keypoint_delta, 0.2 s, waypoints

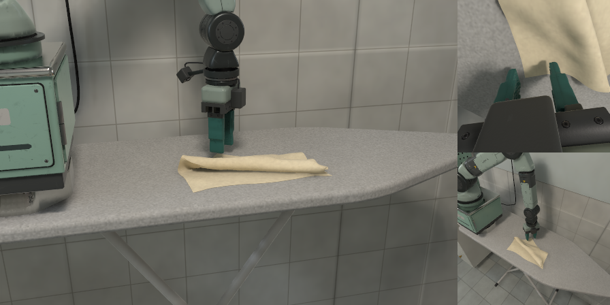R -16 336 949, -1 100 -2, -34 -2 -94, 43. Camera 1248, 0 35 94, 100 1 0

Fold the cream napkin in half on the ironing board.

R490510502500500500500500500
